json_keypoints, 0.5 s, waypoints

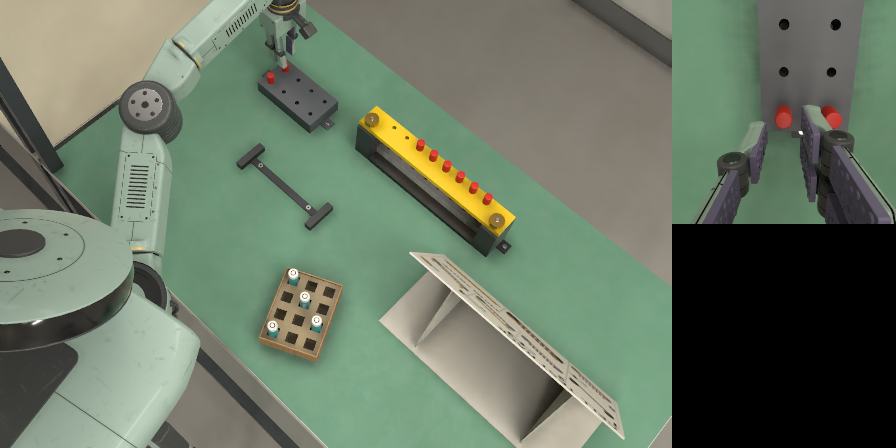R 878 142 94, 0 0 -100, -98 21 0, 25. Base. Camera 49 -445 1367, 38 20 -90, 52 -85 3
{"arm": {"points": [878.4, 142.1, 213.6, 900.4, 137.1, 93.5, 856.0, 146.6, 93.6]}, "base": [0.0, 0.0, 0.000]}

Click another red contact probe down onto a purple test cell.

{"arm": {"points": [879.5, 140.7, 175.6, 901.4, 135.2, 55.5, 857.0, 145.1, 55.6]}, "base": [-0.2, -0.4, 0.000]}
